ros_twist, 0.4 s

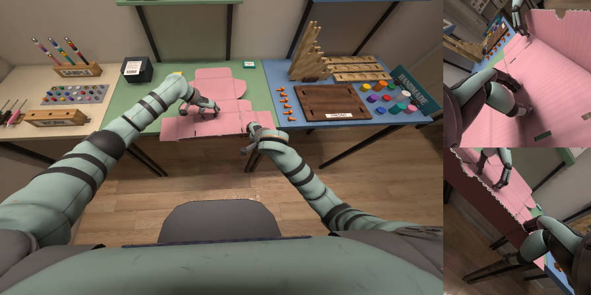R 436 -138 20, 15 1 -99, 99 6 15, 44, tips 12 11 105, 18 68 105, 3 68 105. L 553 31 15, 0 0 -100, -19 98 -1, 40, tips 16 -14 104, 18 -66 105, 3 -66 105. Base. Camera 123 -3 546, 45 -2 -89, -4 -100 1

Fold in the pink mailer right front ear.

right_twist: {linear: {x: 0.068, y: -0.042, z: 0.008}, angular: {x: 0.00, y: 0.00, z: 0.09}}
right_gripper: {position: 0.044}
right_thumb: {thumb_x: 0.000, thumb_y: 0.000, thumb_z: 0.000}
right_index: {index_x: 0.000, index_y: 0.000, index_z: 0.000}
right_middle: {middle_x: 0.000, middle_y: 0.000, middle_z: 0.000}
left_twist: {linear: {x: 0.000, y: 0.000, z: 0.000}, angular: {x: 0.00, y: 0.00, z: 0.00}}
left_gripper: {position: 0.039}
left_thumb: {thumb_x: -0.005, thumb_y: 0.002, thumb_z: 0.000}
left_index: {index_x: 0.000, index_y: 0.000, index_z: 0.000}
left_middle: {middle_x: 0.000, middle_y: 0.000, middle_z: 0.000}
cmd_vel: {linear: {x: 0.000, y: 0.000}, angular: {z: 0.000}}
